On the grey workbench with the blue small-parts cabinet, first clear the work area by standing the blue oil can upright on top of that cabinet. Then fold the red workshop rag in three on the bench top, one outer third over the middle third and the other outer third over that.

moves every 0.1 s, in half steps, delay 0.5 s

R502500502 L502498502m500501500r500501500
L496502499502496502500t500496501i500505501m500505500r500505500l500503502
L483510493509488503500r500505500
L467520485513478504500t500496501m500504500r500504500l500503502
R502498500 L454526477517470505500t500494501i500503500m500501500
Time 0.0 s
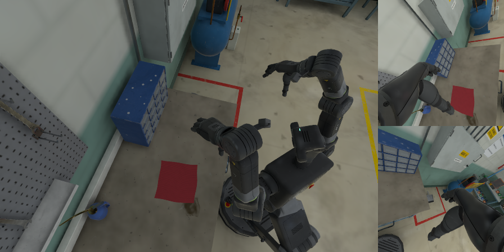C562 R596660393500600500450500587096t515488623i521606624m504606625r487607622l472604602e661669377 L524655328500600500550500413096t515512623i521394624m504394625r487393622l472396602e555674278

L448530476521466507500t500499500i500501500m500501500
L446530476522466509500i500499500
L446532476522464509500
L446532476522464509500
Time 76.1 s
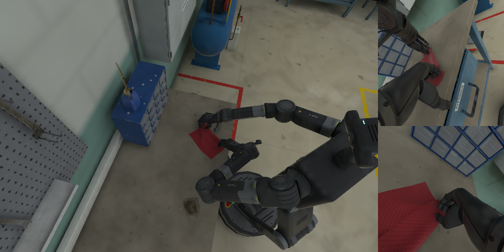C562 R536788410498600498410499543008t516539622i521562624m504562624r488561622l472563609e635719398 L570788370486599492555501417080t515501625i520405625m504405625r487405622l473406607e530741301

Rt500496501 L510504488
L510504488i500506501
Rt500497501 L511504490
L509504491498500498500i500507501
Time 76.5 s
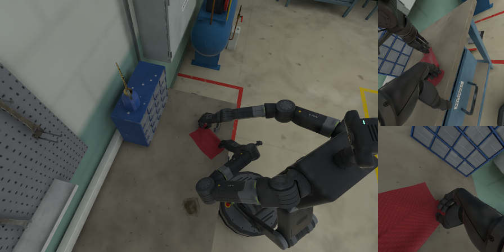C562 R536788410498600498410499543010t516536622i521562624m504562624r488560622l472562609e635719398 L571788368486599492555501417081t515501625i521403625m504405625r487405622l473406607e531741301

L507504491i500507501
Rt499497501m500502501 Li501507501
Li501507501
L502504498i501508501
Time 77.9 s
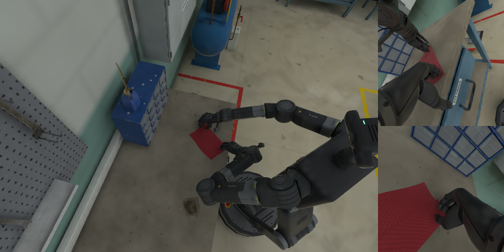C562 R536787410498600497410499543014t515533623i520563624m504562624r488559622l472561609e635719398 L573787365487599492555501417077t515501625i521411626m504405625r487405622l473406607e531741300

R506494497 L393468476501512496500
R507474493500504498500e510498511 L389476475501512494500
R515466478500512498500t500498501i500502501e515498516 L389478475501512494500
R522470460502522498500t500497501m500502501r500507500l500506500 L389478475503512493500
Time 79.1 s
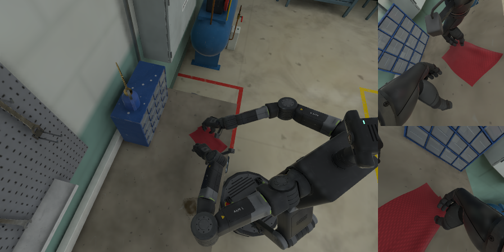C562 R542783398499600499421500562021t515529624i521565626m504565625r488566622l472567609e638718401 L524767352495600495539498408080t515501625i521406625m504405625r487405622l473406607e522698257

R504504499500500500500i501500500 L412484481501512496500
L431486486501510496500
L462492492
L485496496
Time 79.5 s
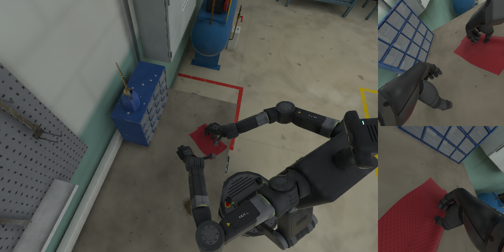C562 R544787392500600500428500570021t515529624i520565626m504566625r488566622l472567609e637724398 L502764347498600498532498405080t515501625i521406625m504405625r487405622l473406607e525692252

Rt501499500i500501500
hold
hold
hold
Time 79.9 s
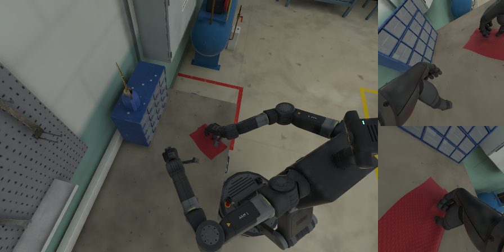C562 R544787392500600500428500570021t515529624i521565625m504565625r488566622l472567609e638724398 L487761344501600499526499403080t515501625i521406625m504405625r487405622l473406607e524693253

hold
R500504514498496500500
R497504535498494500500
R494504554500492500500t501499501
R493504562500490500500
R492504564500488500500t499500500m500500501
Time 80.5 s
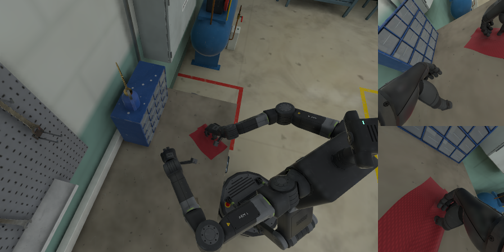C562 R544787392500600500428500570021t515529624i521565625m504565625r488566622l472567609e638724398 L487761344501600499526499403080t515501625i521406625m504405625r487405622l473406607e524693253

R492504564500488500500
R494504564500488500500i500502500
R494504564502490500500m500501500
R493504560502490500500t499501500
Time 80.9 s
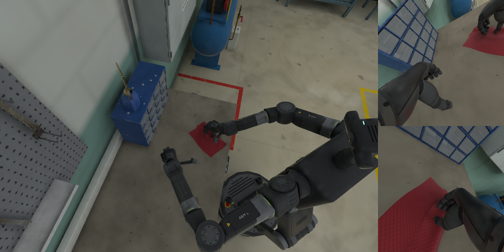C562 R542787400500600500425500566023t516527625i521565625m504565625r488566622l472567609e638723399 L487761344501600499526499403080t515501625i521406625m504405625r487405622l473406607e524693253

R494502554500492500500i500502501m500502500
R498502537500494502500t498501500
Rm499502501
R503504508
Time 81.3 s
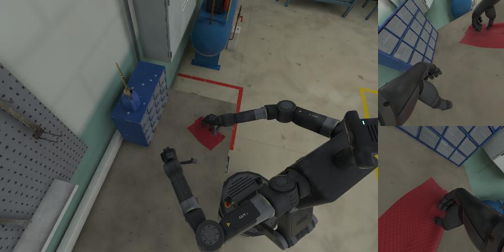C562 R540787411501600499420501560022t516527624i521565625m504564625r488566622l472567609e638721400 L487761344501600499526499403080t515501625i521406625m504405625r487405622l473406607e524693253

hold
hold
R502482500t500498500i500503500m500502500r500502500l500503500
R503466495500502498500t500492500i500509500m501508500r500507500l500508500
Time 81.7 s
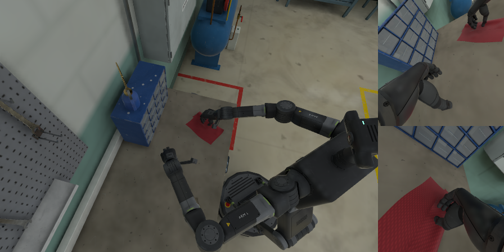C562 R539787418500600499418500557022t514528624i521565625m504566625r488566622l472567609e637721399 L487761344501600499526499403080t515501625i521406625m504405625r487405622l473406607e524693253

R506456473500508500500
R508462444500516500500t501495500i500504500m500504500
R510474418500524500500t501499500i500499500
R511484403500528500500m500499500
R511494399500528500500i500499500
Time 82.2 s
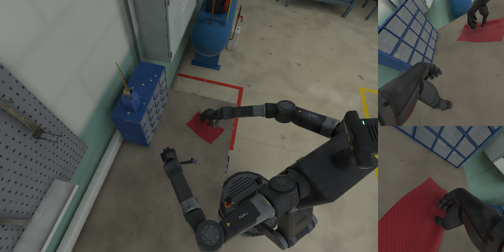C562 R539786418500600500418500557025t514527624i521568626m503567625r488567622l472569609e637719400 L487762344501600499526499403080t515501625i521406625m504405625r487405622l473406607e524693253

R510504407502526500500
R508516434500520500500
R506526461500512498500e487524470
R504522487
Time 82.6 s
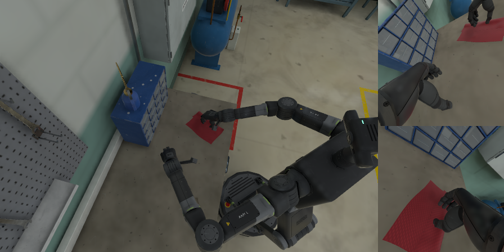C562 R540780407500600500425501566037t515521624i521573625m504573625r488573622l472575609e637717401 L487761344501600499526499403080t515501625i521406625m504405625r487405622l473406607e524693253

hold
hold
hold
R501504496500496502500
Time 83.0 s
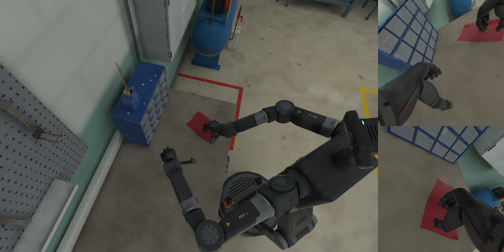C562 R542781391500600500436500577036t515521624i521572625m504572625r488573622l472575609e633720396 L487762344501600499526499403080t515501625i521406625m504405625r487405622l473406607e524693253

R501510494500492502500
R501514492500490502500
R501512494500490502500
hold
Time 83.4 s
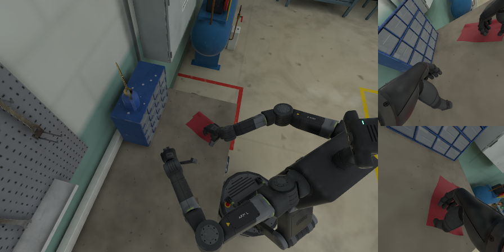C562 R542784390501600500437501578036t515521624i521572625m504572625r488573622l472575609e633721394 L487761344501600499526499403080t515501625i521406625m504405625r487405622l473406607e524693253

R502502498
hold
hold
hold
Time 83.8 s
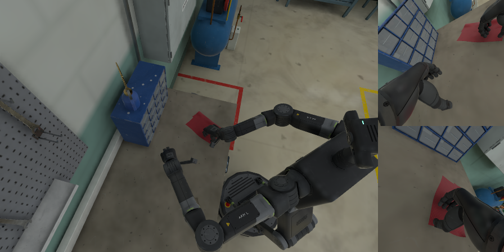C562 R541786389500600500433500574036t515521624i521572625m504572625r488573622l472575609e634722395 L487761344501600499526499403080t515501625i521406625m504405625r487405622l473406607e524693253

R502500500
R502502500
R502504500
R504504499
R504506499
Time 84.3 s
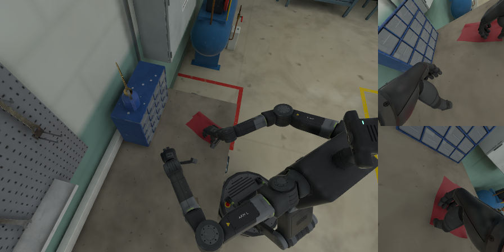C562 R541787389499600500432500573036t515521624i521572625m504572625r488573622l472575609e634723395 L487761344501600499526499403080t515501625i521406625m504405625r487405622l473406607e524693253

R504508501
R502506502
hold
hold
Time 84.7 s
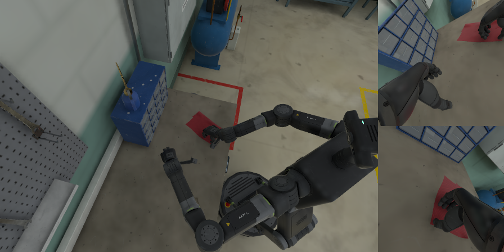C562 R541787389499600500432499573036t515521624i521572625m504572625r488573622l472575609e634723394 L487761344501600499526499403080t515501625i521406625m504405625r487405622l473406607e524693253

hold
Rt500505500i500495500m500495500r500495500l501495500
R503504504
R501504506i500495500m500495500r500495500l500495500
R499504508t501504500i500495500m500495500r500495500l500495500
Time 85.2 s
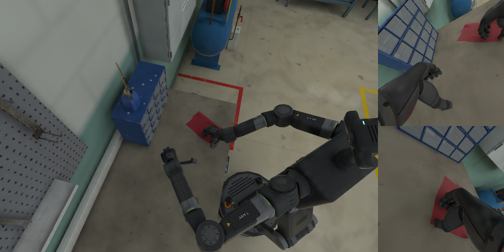C562 R541787389499600500432500573035t515521624i521572625m504572625r488573622l472575609e634723394 L487761344501600499526499403080t515501625i521406625m504405625r487405622l473406607e524693253

R499504506t500504500i500495500m500495500r500495500l500495500
R499506506t500504500i500495500m500495500r500495500l500495500
R499504506t500504500i500495500m500495500r500495500l500495500
R499504506t500505500i500495500m500495500r500495500l500495500
R499504508i500495500m500495500r500495500l500495500
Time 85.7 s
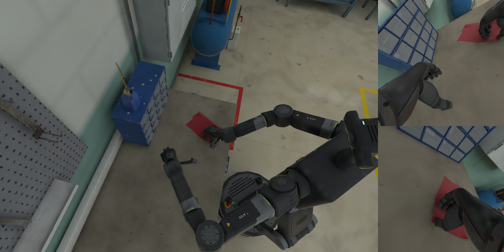C562 R541787389499600500432500573026t515525624i521567625m504567625r488567622l472570609e633723394 L487761344501600499526499403080t515501625i521406625m504405625r487405622l473406607e524693253

R499504506t500505500i500495500m500495500r500494500l500495500
R499504506t500505500i500495500m500495500r500494500l500495500
R499504506t500505500i500495500m500495500r500494500l500495500
R499506506t501505500i500494500m500495500r500494500l500494500
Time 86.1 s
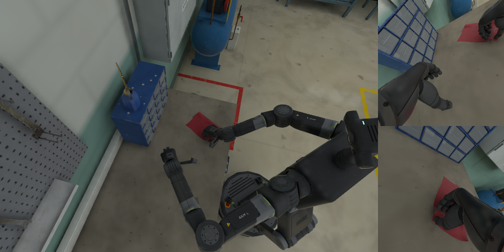C562 R540787390499600500432500573016t515529624i521560625m504560625r488561622l472563609e633723393 L487761344501600499526499403080t515501625i521406625m504405625r487405622l473406607e524693253

Rt501505500i500495499m500495500r500494500l500494500
R502504502t501502500i500495499m500494500l501495500
Rt501509497i500495498m500497498
Rt502518494i499491497m500495497
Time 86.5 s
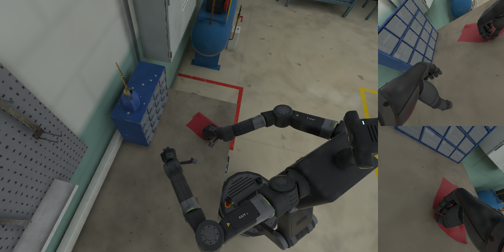C562 R539787391499600500432500573004t514535624i521554626m504554625r488553622l472557609e632722393 L487761344501600499526499403080t515501625i521406625m504405625r487405622l473406607e524693253

Rt503525491i498488495m501494496
Rt503523491
hold
hold
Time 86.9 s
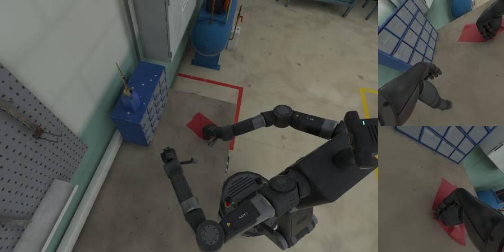C562 R539787392499600500432499573000t514535625i521550626m504550626r487547622l472550610e632722393 L487761344501600499526499403080t515501625i521406625m504405625r487405622l473406607e524693253

hold
R502498500e493492497
Re488476498
Re482464499
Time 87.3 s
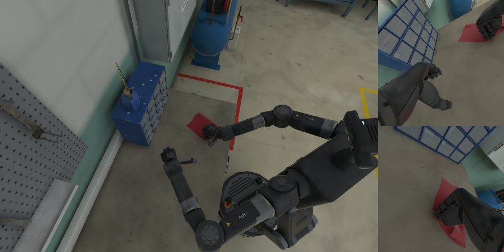C562 R538787391499600500432499573000t514538625i519550625m505550626r487547622l473549609e632722393 L487761344501600499526499403080t515501625i521406625m504405625r487405622l473406607e524693253

Re484460498
R504498501498500500500e486464500
R507494503493500505500e504484514
R509490507486500512500
R512484510480500517500
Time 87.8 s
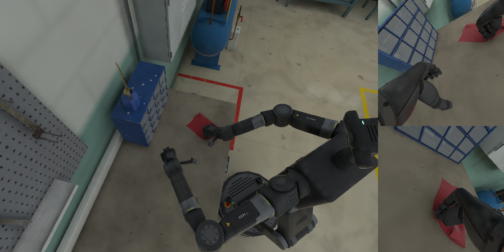C562 R538787391499600500432500573000t514538625i519550625m505550626r487547622l473549609e631718393 L487761344501600499526499403080t515501625i521406625m504405625r487405622l473406607e524693253

R512478510477500522500
R512476510475500522500
R511476508475500522500
R511478508473500522500
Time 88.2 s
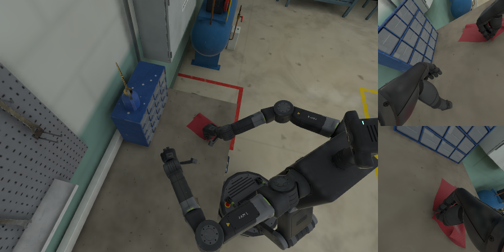C562 R539787392496600496432500573000t514538624i519551626m505550625r487547622l473549609e632714396 L487762344501600499526499403080t515501625i521406625m504405625r487405622l473406607e524693253

R511480508473500524500
R512482510473500524500
R512484510475500524500
R511486508475500522500
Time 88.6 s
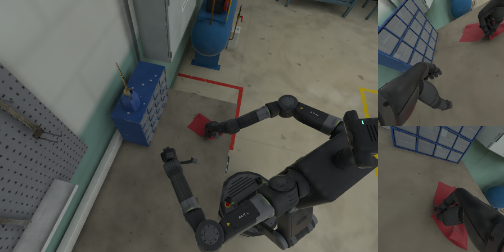C562 R540783393483597480432503573000t514538624i519551626m505549625r487547622l473549609e640715405 L487761344501600499526499403080t515501625i521406625m504405625r487405622l473406607e524693253

R511488506475500522500
R509488507475500522500
R509490507473500524500
R509488507473500524500
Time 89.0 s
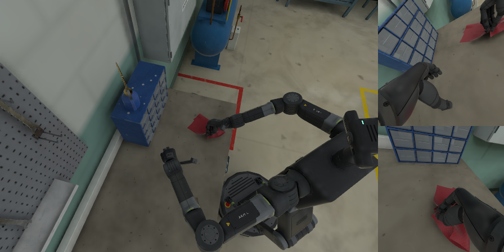C562 R541779395468588464431505573000t515539624i519551626m505549625r487547622l473549609e650719411 L487761344501600499526499403080t515501625i521406625m504405625r487405622l473406607e524693253

R511492506473500522500
R511492506475500522500
R511494506475500522500
R511494504475500524500
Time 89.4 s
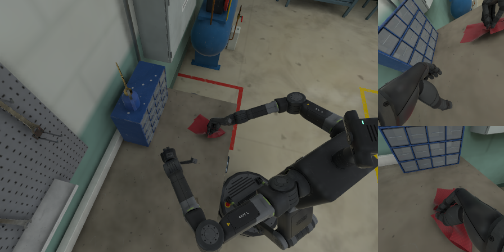C562 R542777395456575451431507572000t515539624i519551626m505549625r487547622l473549609e657723414 L487761344501600499526499403080t515501625i521406625m504405625r487405622l473406607e524693253

R511496504475500524500 L502496500
R511498506475502524500
R512498512475502522500e469438511
R512500512475502522500
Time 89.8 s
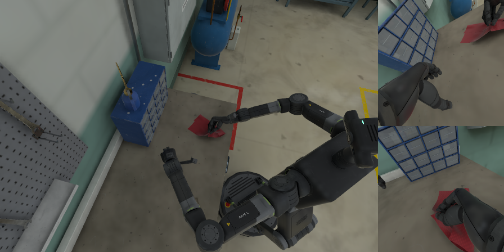C562 R543775396447558439429509570000t515539624i519551626m505549625r487547622l473549609e663726415 L487761344501600499526499403080t515501625i521406625m504405625r487405622l473406607e524693253

R512500510475500522500
R513504508473500522500
R515502508475498522500
R522502515477500522500
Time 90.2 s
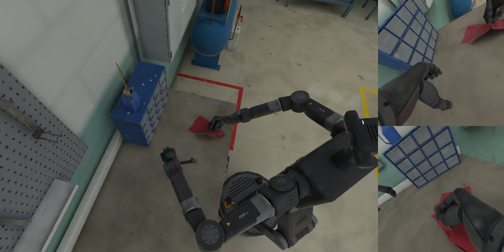C562 R545774397438539431429510569000t515539624i519551626m505549625r487547622l473549609e662720418 L487761344501600499526499403080t515501625i521406625m504405625r487405622l473406607e524693253

R531502528481500519500e515532494
R547506541493500507500e532514509
R557510552507500493500e544492522
R549508543516500485500e542480524
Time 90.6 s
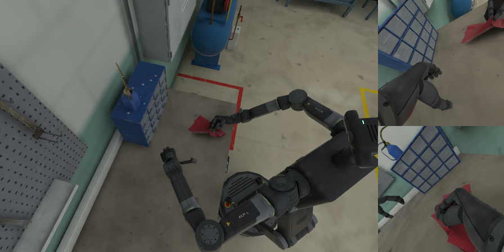C562 R546774399435517426427511567000t515539624i519551626m505549625r487547622l473549609e659720416 L487761344501600499526499403080t515501625i521406625m504405625r487405622l473406607e524693253

R535508529516500485500
hold
R507500503
R502500500502500500500
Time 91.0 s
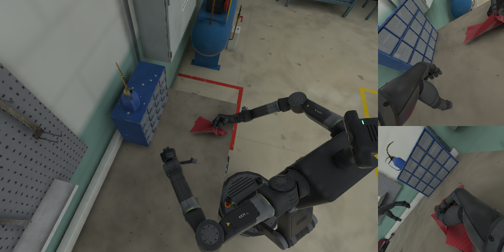C562 R554775406434509425426511567000t515539624i519551626m505549625r487547622l473549609e665723417 L487761344501600499526499403080t515501625i521406625m504405625r487405622l473406607e524693253

R502498500
hold
hold
hold
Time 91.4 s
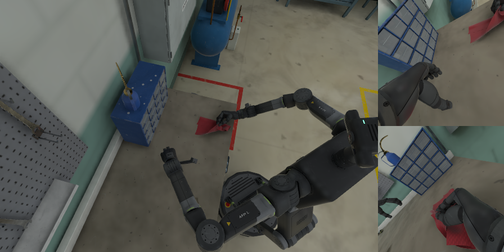C562 R558777410435519426427511567000t515539624i519551626m505549625r487547622l473549609e668721420 L487761344501600499526499403080t515501625i521406625m504405625r487405622l473406607e524693253

L515500520500496500500t500499500i500504500m500503500r500503500l500503501
L527504544500492500500t500493500i500509500m500508500r500509500l500509502
L544506574500488502500t500490500i500513500m500512500r500512500l500512501
L552508591500486502500t500490500i500513500m500512500r500512500l499509500
L558508600502484502500t500491500i500513500m500512500r500512500l499506499
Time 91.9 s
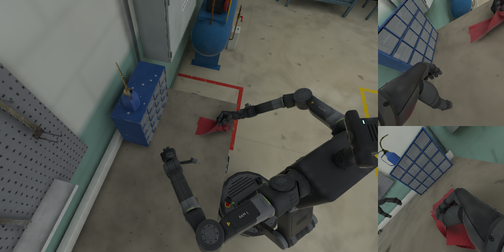C562 R558777410435519427427510568000t515539624i519551626m505549625r487547622l473549609e669721420 L487761344501600499526499403080t515501625i521406625m504405625r487405622l473406607e524693253

L560510602502482500500t500491500i500512500m500512500r500512500l500508499
L560510602500482502500t500491500i500512500m500512500r500512500l500511500
L560508602500482502500t500490500i500505500m500507500r500505500l500509500
L560508604500482502500t500489500i500504500m500505500r500505500
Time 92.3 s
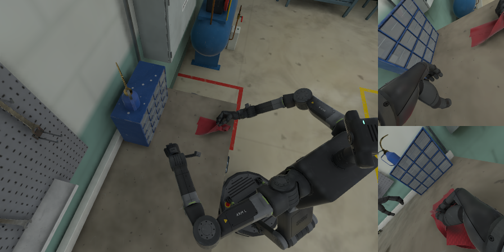C562 R558777410435519427427510568000t515539624i519551626m505549625r487547622l473549609e669721420 L493763356501600499532499405058t515491625i521419625m504417625r487417622l473420610e521699260

L560510602502482500500t500498500i500502500r500504500
L560510604502482502500t501493498i500506499m500505499e509544610
L560510602500482502500t500496500i500501500m500502500
L560508602500482502500t501491498i500502499m500501499
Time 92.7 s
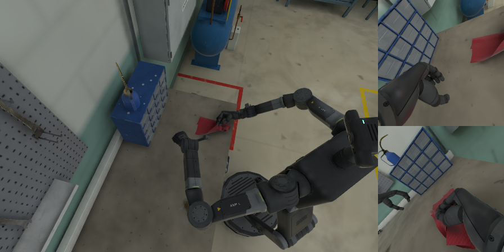C562 R558777410435519427427510568000t515539624i519551626m505549625r487547622l473549609e669721420 L504765376500600499543499410033t515480625i521433625m504431625r487431622l472431609e518711276

L562512600500482500500t499500500i500498500m500499500
L559516596502484502500t500501500
L556522589500486502500i500498501
L551534571500488502500
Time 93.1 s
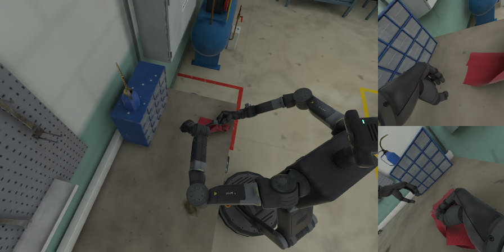C562 R558777410435519427427511568000t515539624i519551626m505549625r487547622l473549609e669721420 L515768396500600500554500416021t515472624i521437625m504436625r487435622l473432609e519720297

L544544552500490500500
L533552531
L525550516502498502500e521520521
L519548505e514516510
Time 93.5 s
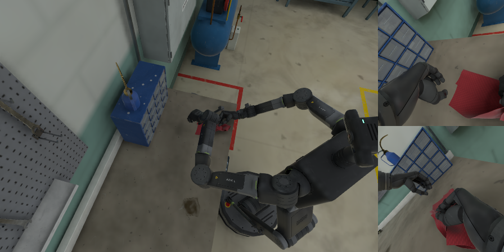C562 R558777410435519427427510568000t515539624i519551626m505549625r487547622l473549609e669721420 L526771415500600500563500422021t515471624i521435625m504435625r487435622l473432609e527726318

L516540502
L510524500
L504508499
hold
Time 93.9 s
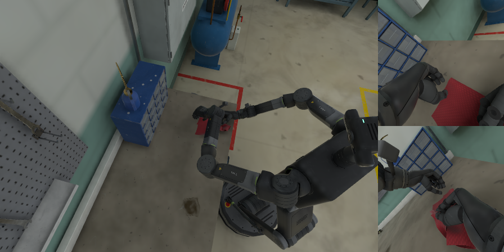C562 R558777410435519427427510568000t515539624i519551626m505549625r487547622l473549609e669721420 L532781423500600499566500425021t515471624i521435625m504435625r487435622l473432609e533731326

hold
hold
hold
hold
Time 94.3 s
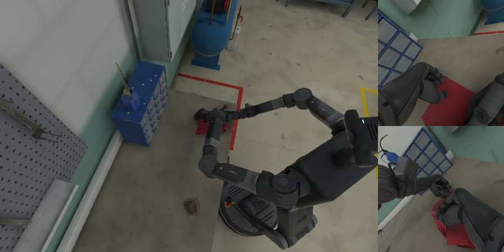C562 R558777410435519427427510568000t515539624i519551626m505549625r487547622l473549609e669721420 L534787424499600500566500425021t515471624i521435625m504435625r487435622l473432609e534733327

L504496497
hold
L502496498
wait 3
L502498498
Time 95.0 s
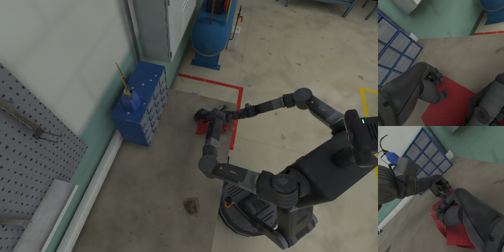C562 R558777410435519427427510568000t515539624i519551626m505549625r487547622l473549609e669721420 L534786423499600500566501425021t515471624i521435625m504435625r487435622l473432609e534733327

L502502498
L502506498
L502508500
L504508499
L504508499
L504510497
hold
